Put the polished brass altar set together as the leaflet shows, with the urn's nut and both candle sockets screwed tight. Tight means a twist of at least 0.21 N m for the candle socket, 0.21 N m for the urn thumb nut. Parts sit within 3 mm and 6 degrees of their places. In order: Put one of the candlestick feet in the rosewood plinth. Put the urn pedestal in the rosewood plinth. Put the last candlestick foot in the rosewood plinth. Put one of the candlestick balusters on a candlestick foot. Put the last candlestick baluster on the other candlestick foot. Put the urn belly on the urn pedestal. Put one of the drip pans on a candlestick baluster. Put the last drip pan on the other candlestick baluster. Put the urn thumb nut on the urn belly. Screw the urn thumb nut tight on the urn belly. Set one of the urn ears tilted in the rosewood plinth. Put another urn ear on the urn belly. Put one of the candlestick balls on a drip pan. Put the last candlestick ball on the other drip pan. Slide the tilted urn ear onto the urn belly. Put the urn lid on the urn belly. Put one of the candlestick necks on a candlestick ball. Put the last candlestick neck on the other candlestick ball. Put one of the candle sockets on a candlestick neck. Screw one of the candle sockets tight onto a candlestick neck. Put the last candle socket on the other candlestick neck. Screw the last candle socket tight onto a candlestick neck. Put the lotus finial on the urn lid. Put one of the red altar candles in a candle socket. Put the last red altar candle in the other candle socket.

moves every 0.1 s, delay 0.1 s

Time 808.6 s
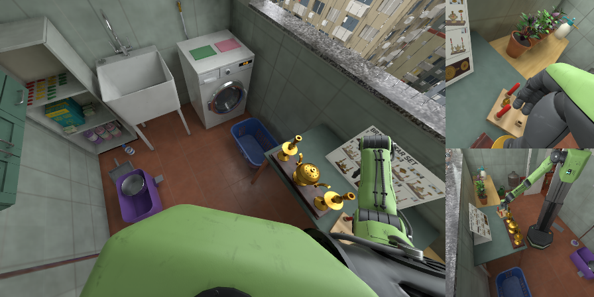C562 R651660295501600498567498426042t515518624i524575626m507575625r490540566e598609248

B498500473
B499500454
R501501500 B500500444
R502502501 B500500444
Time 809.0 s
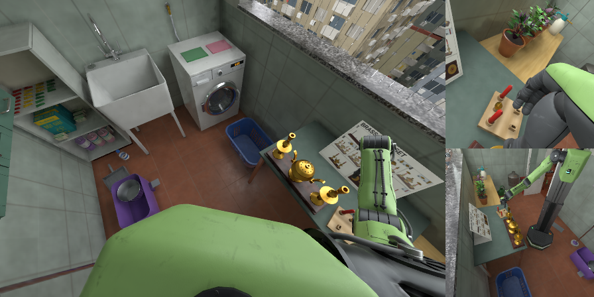C561 R652659296502600499567498425042t515518624i524575626m507575625r490540566e599609251

B500500454
B500500471
R498498500
R498499502
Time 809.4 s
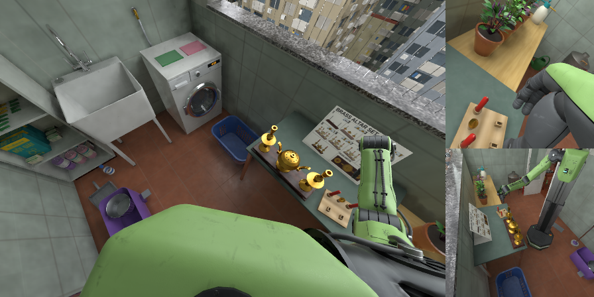C561 R651659296501600499567498426042t515518624i524575626m507575625r490540566e598609250

hold
hold
hold
hold
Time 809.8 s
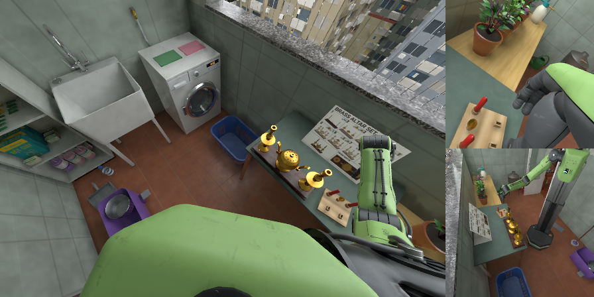C561 R651659296501600499567498426042t515518624i524575626m507575625r490540566e599609250

hold
hold
hold
hold
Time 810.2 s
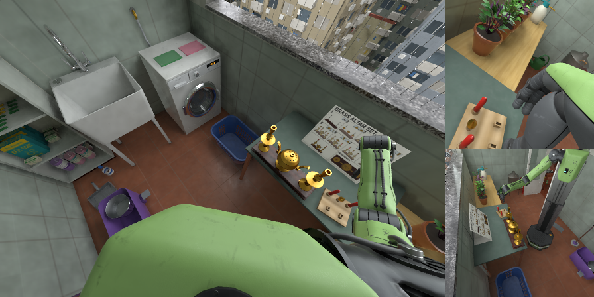C561 R651659296501600499567498426042t515518624i524575626m507575625r490540566e599609250

hold
R500504500e500504500
R500511500e500511500
R499519500e500518500
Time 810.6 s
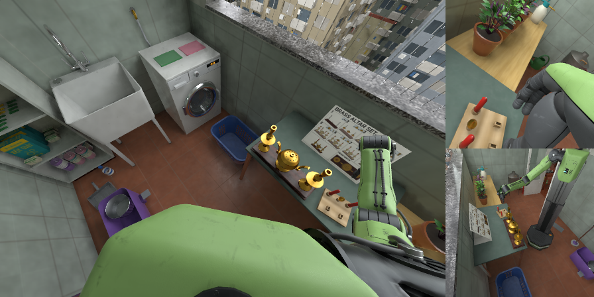C561 R651659296501600499567498426042t515518624i524575626m507575625r490540566e599609250

R500525500e499522500
R500528500e499524501
R500525501e499524501
R499523501e500523500
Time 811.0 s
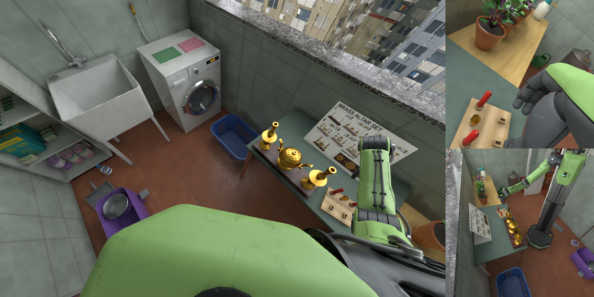C561 R651661296501600499567498425042t515518624i524575626m507575625r490540566e598609250

R499522501e500523500
R500522500e500523500
R500517500e501522500
R500509500e501513500
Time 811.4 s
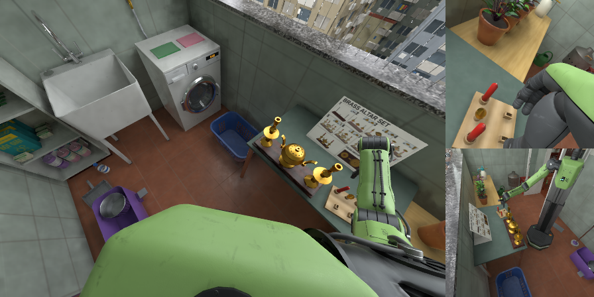C561 R651661296501600499567499426042t515518624i524575626m507575625r490540566e598609250

hold
hold
hold
hold
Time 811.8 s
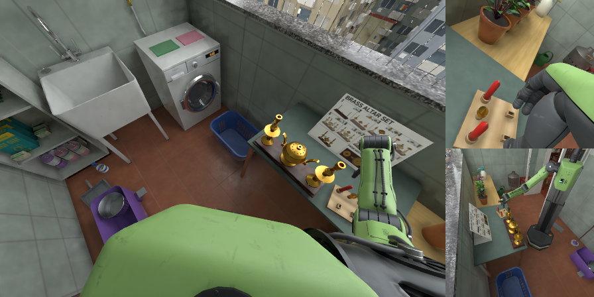C561 R651659296501600499567498426042t515518624i524575626m507575625r490540566e599609250

R502501499499497501500
R505502498497493503500
R508502497496490504500
R511503497495487504500
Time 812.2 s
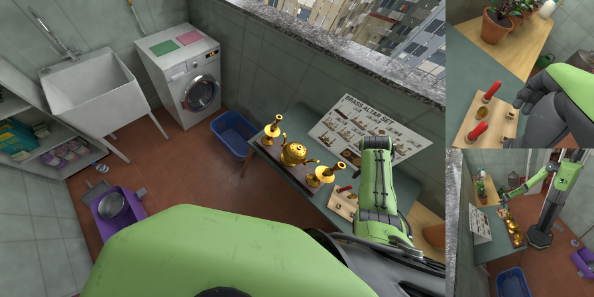C561 R652660296500600497570498429042t515518624i524575626m507575625r490540566e599609250

R512504496495485504500
R513505495494483504500
R514505494494483504500
R515506494494483503500
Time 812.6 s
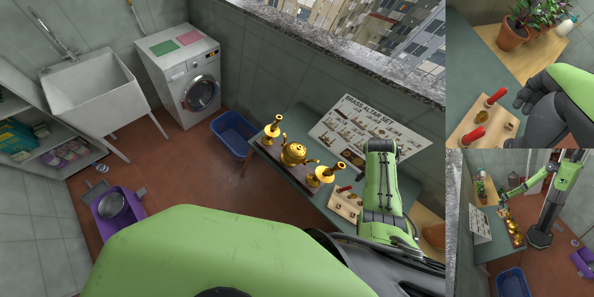C561 R657661294495599488584498445042t515518624i524575626m507575625r490540566e600608249

R515507493494482503500
R514507494494482502500
R514508494495482502500
R515509495495482501500
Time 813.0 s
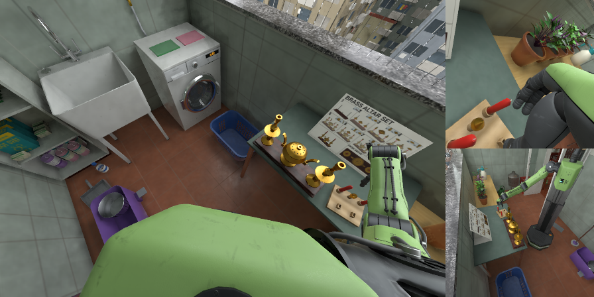C561 R663664291494597478595498468042t515518624i524575626m507575625r490540566e602607246

R515510494495482501500
R515511495496482500500
R514512495496482499500
R514513495497482499500
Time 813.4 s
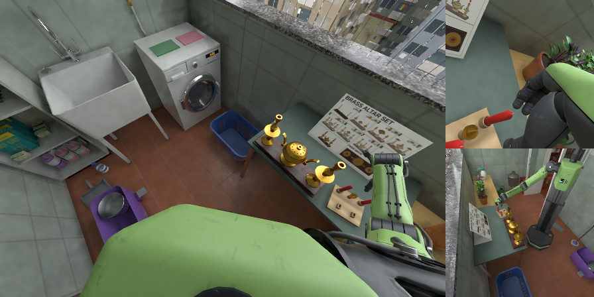C561 R670668288500595470600498494042t515518624i524575626m507575625r490540566e603606244

R514514494497482498500
R512515494497482498500
R503517497497482499500
R493519502498482500500
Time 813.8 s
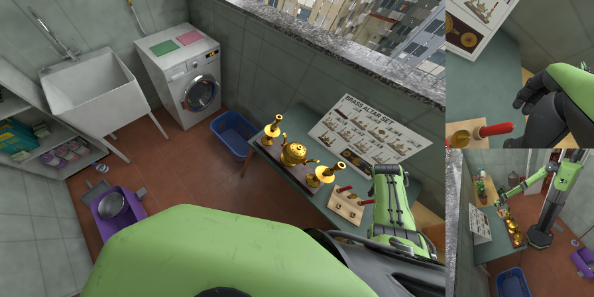C561 R676674286510594466598497521042t515518624i524575626m507575625r490540566e603607240

R485522506498483501500
R482522508499485502500
R485520506499487502500
R492515504500490501500
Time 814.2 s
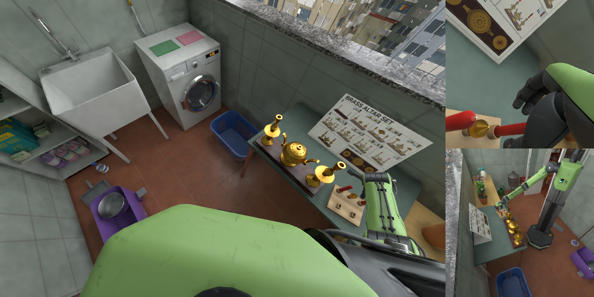C561 R672683287517593467590499544042t515518624i524575626m507575625r490540566e600610237

R497510501
hold
R500500500500500500500
hold
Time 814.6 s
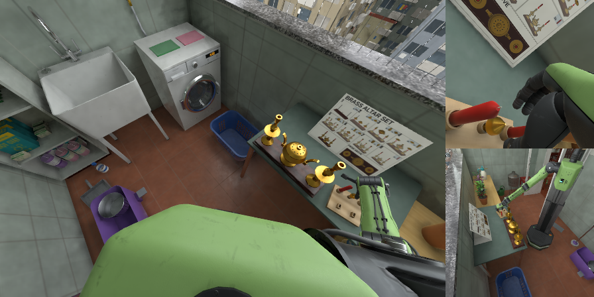C561 R670687288519593468585500552042t515518624i524575626m507575625r490540566e599612237

R499500500500499500500
R499504500500497500500
R499509500500495500500
R499512500500494500500
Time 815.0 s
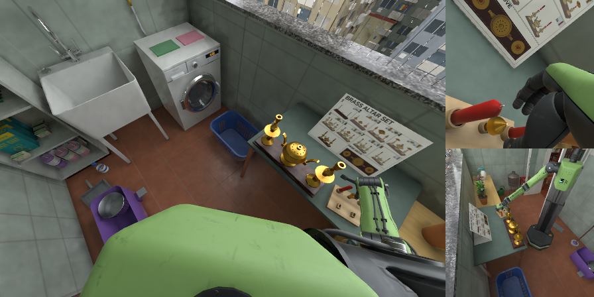C561 R669688288520593469584500555042t515518624i524575626m507575625r490540566e598612236

R499513500500493500500
R499515500500493500500
R499516500500493500500
R499514500500494500500
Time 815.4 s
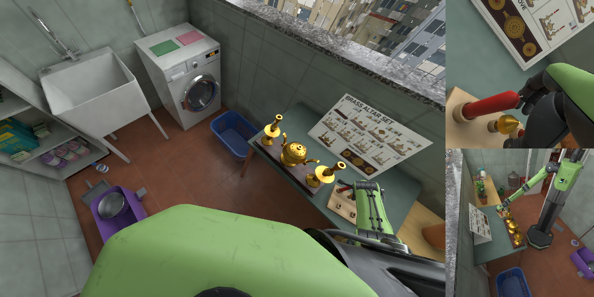C561 R669694288523593470578500563042t515518624i524575626m507575625r490540566e597613238

R500510500501495500500
R499506499500497500500
hold
hold
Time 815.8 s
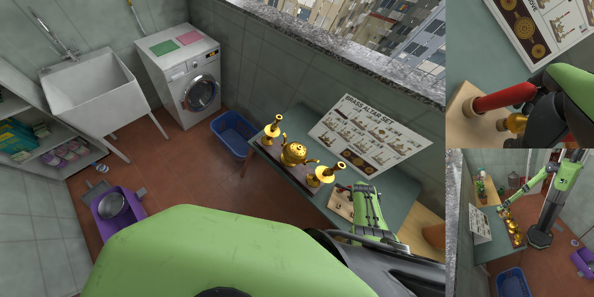C561 R669698288525593472574500567042t515518624i524575626m507575625r490540566e596613240

Rt500504500i500495500m500496500
Rt500505500i500494500m500495500
Ri500494500m500495500
Rt500504500i500494500m500495500
R500500500t500504500i500494500m500495500
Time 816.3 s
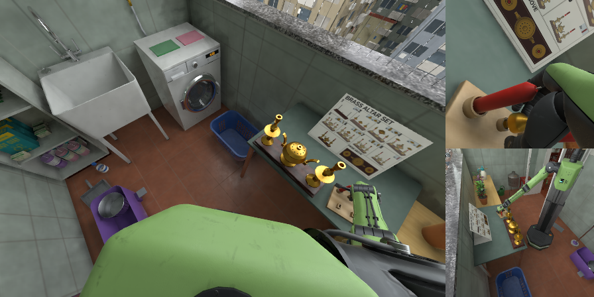C561 R669698288525593472574500567033t515522624i524570626m507571625r490540566e596613240

Rt500504500i500494500m500495500
Rt500504500i500494500m500495500
Rt500504500i500494500m500495500
Rt500499500m500495500
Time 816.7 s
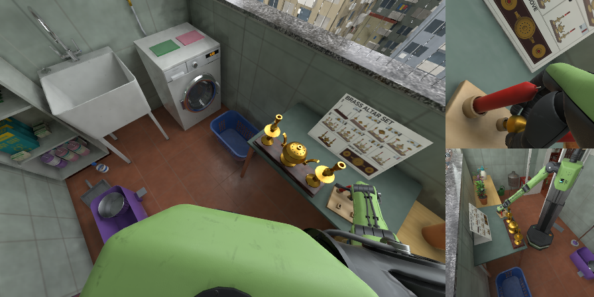C561 R669698288525593472574500567023t515526624i524564626m507565625r490540566e596613240

Rt501507499i499496499m499497499
Rt502519494i498492496m499493496r500500498
R500500500t503531489i497488495m499489494r500500497
Rt503531488i498486495m499487494
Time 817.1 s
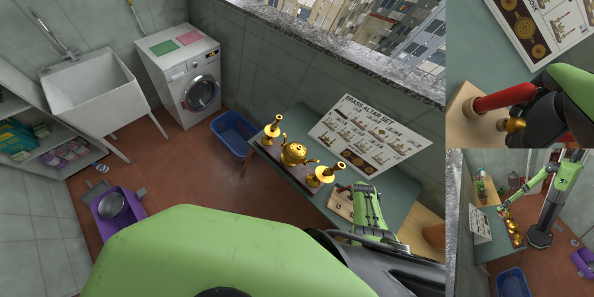C561 R669698288525593472574500567020t515527624i524560626m506562625r490540566e596613240

Rt503530488i498485494m499485493r500500497
Rr500500497
hold
Rt503529489i496486495r500500497
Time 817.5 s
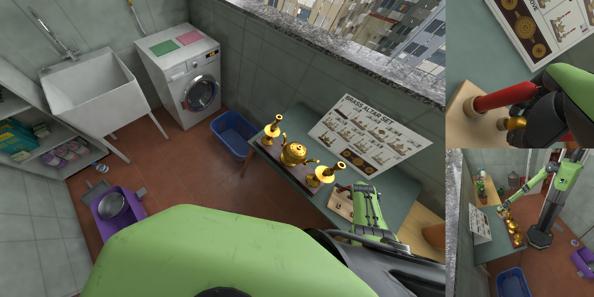C561 R669698288525593472574500567016t515529624i525559625m505563625r490540562e596613241

hold
hold
Rr500501498
hold
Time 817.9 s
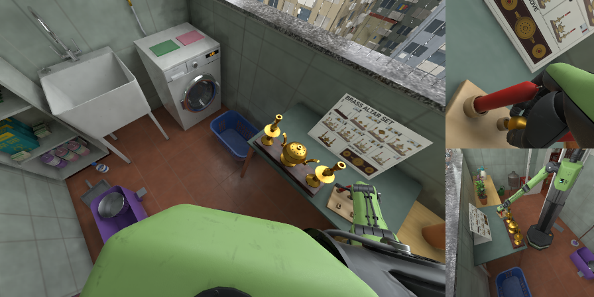C561 R669698288525593472574500567017t515529624i523560625m504563625r490540559e596613241

R500496500500501500500
R501490500500504500500t502529489r500501499
R501485500500506500500
R501482500500508500500
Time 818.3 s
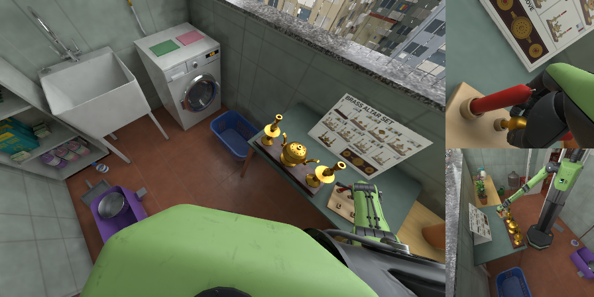C561 R669695288524593471577500564017t515530624i523560625m504563625r490542557e596613239

R500482500500508500500r500501499
R500482500500508500500
R500488500500506500500
R500494500
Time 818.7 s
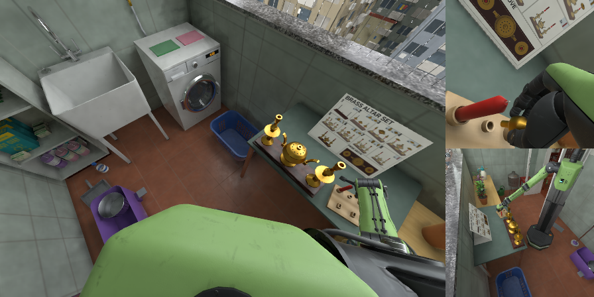C561 R669688288521593469583500555016t514530624i523560625m504563625r490543556e598612236

R500498501500501500500
R500499500
hold
R501496500500502500500
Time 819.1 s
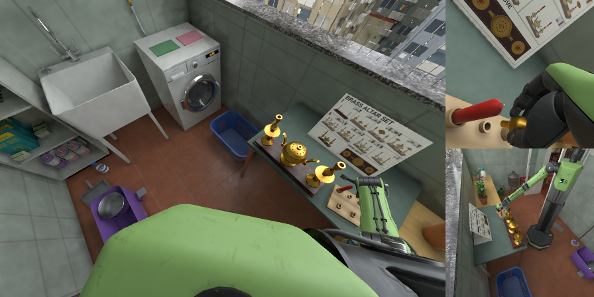C561 R669688288520593468584500554016t514530624i523560625m504563625r490543556e598612236

R503490501500505500500
R508482503499509500500
R516475504498511500500
R514468511497510500500
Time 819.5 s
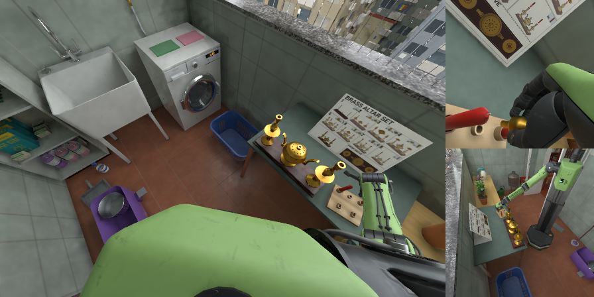C561 R672682289517592466589500546016t514530624i523560625m504563625r490543556e600611238

R501463520497505501500
R486461527497500500500
R476463528498496500500
R469467528499493500500
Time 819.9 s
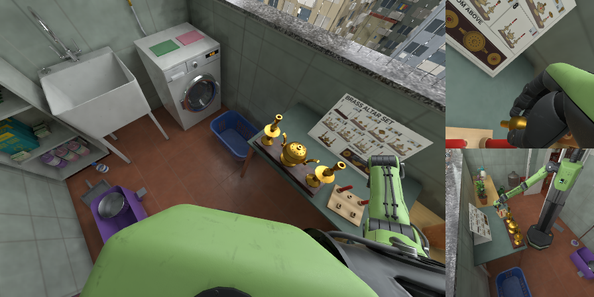C561 R670667297515591462591502541016t514530624i523560625m504563625r490543556e602607244

R466471530500490501500
R465474531500488501500
R464477532500486501500
R462479532500484501500t501528489i498485494m501484493
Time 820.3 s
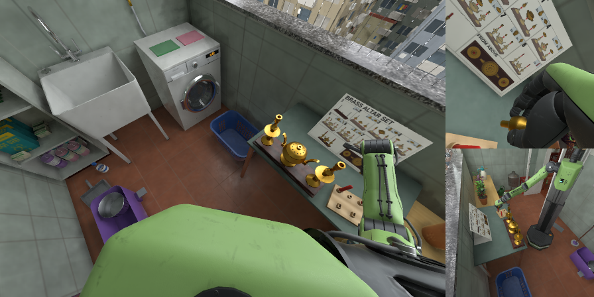C561 R657655310520591464584503554016t514530624i523560625m504563625r490543556e600609244

R460481531500483501500
R460483529500482501500
R459486526500482501500
R460490524500482501500
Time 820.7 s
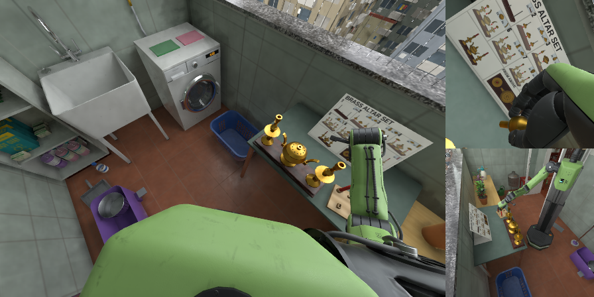C561 R641648322528591470567504574016t512530624i525558625m506564626r490543556e595613247

R460493521499482500500
R461495519499482500500t505528489i496487495m500483492
R461497517499482500500
R461499516499482500500
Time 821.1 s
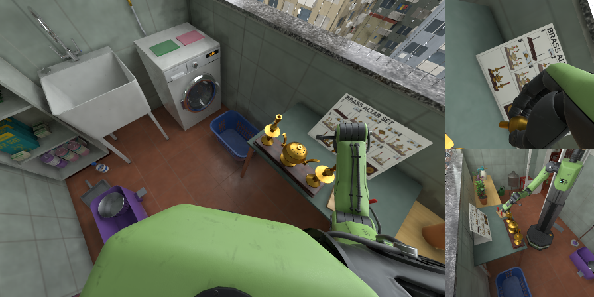C561 R625645331534591477546505589016t512530624i524558625m506564626r490543556e588617250

R462500515499482499500
R462502515500482499500
R462505514500482499500
R464507513499483499500t506528489
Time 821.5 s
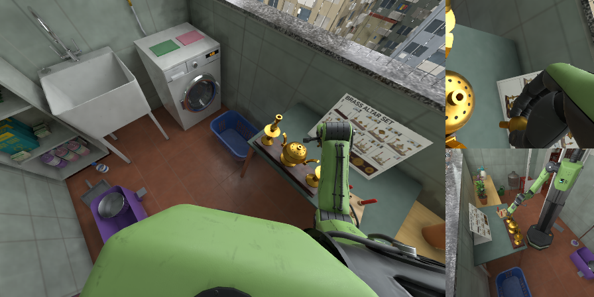C561 R610645338541590487521505598016t512530624i523559625m507564626r490543556e579622252

R467510512499484499500
R474513509499487499500
R482518506500491499500
R490516503500495500500
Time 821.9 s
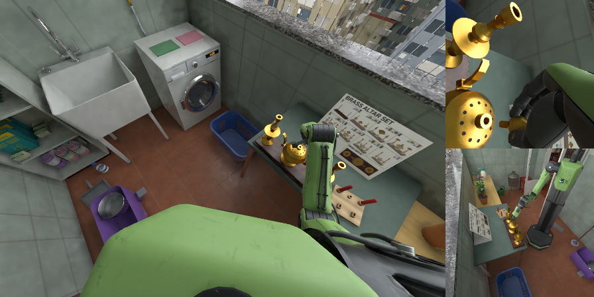C561 R598650342545589494500507600017t513530624i524559625m507564626r490543556e570626252

R495509501
Rt506529489
hold
hold
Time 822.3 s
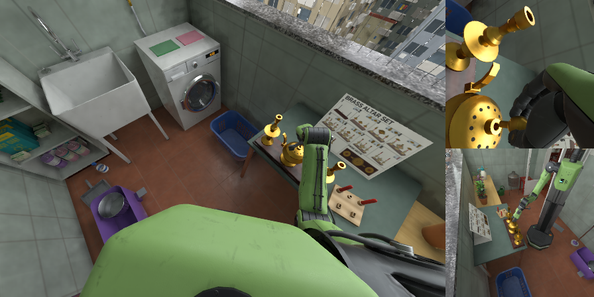C561 R596653343544589495497507600017t513530624i524559625m507564626r490543556e567627252

R500500500499498499500
R500501499499496498500
R500502499498496497500
R500502499498496497500
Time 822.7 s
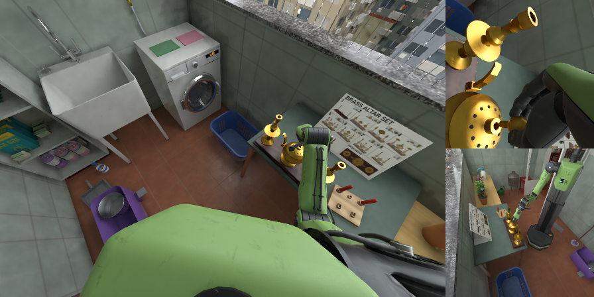C561 R596653342546588496494508600017t513530624i524559625m507563626r490543556e567627252

R500502500498496497500t507529489i497486494
R499502500499497498500
R499503500499498499500
R500503500
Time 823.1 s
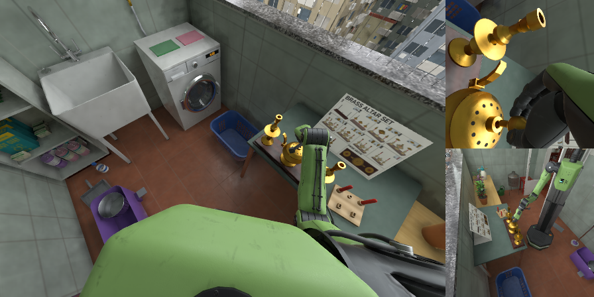C561 R596654342549587496489510599017t516529624i523560625m507563625r490543556e567627252

R500504500
R500505500
R499506499500499500500
R499506499t502529488
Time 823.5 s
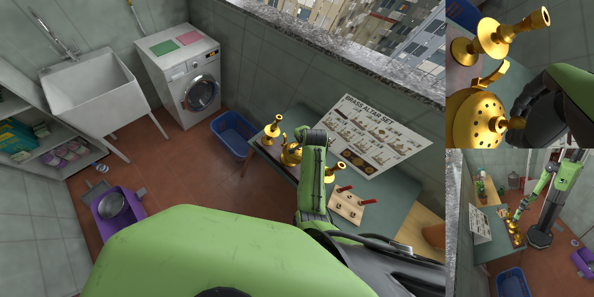C561 R596656343550587496489511599017t517529624i523560625m507562625r490543556e566627251

hold
hold
hold
R500500499
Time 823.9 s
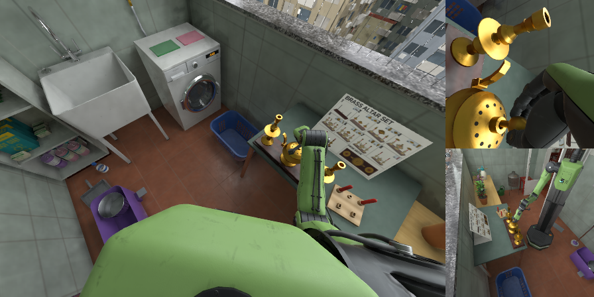C561 R596656343550587497488510599017t515528624i523559625m507562625r490543556e566628251

R500495499499501500500
R501493499
R501494499
R500499498
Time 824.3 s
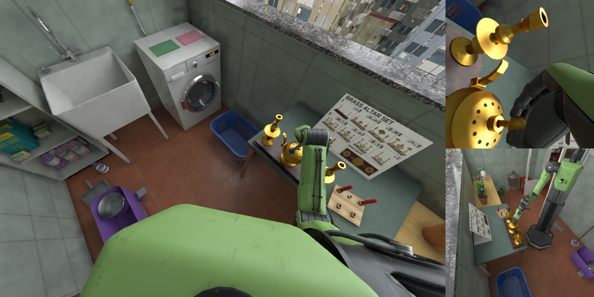C561 R596655342550587496489511599017t515528624i523559625m507562625r490543556e566627251

R500502499
R500505500
R500506500
R499506500
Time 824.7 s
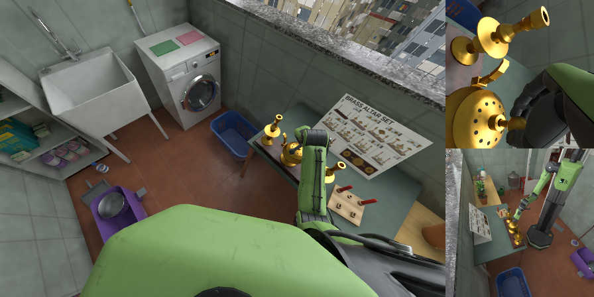C561 R597656342550587496489511599017t515528624i523559625m507562625r490543556e567627251

R499505500i498487495m499485493
hold
hold
hold
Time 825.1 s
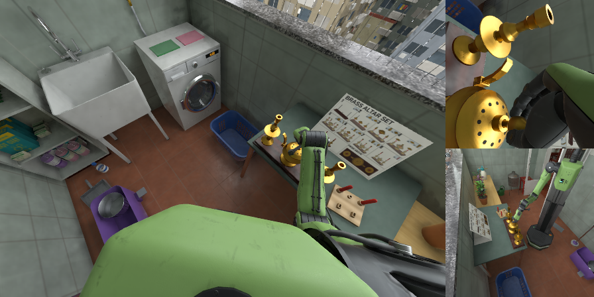C561 R597657342550587496489511599017t516529624i523559625m506562625r490543556e566628250

hold
R500504499500500500500
R500507500t502530489
R499506500
hold
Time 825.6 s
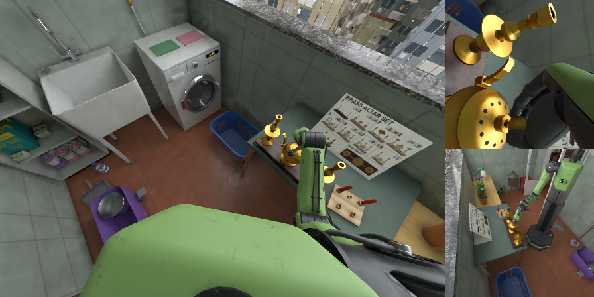C561 R597659342550587496488511599017t515529624i523559625m506562625r490543556e566628250

hold
hold
Rt501515496i499493498m500491497
Rt501500500i500499500m500499500
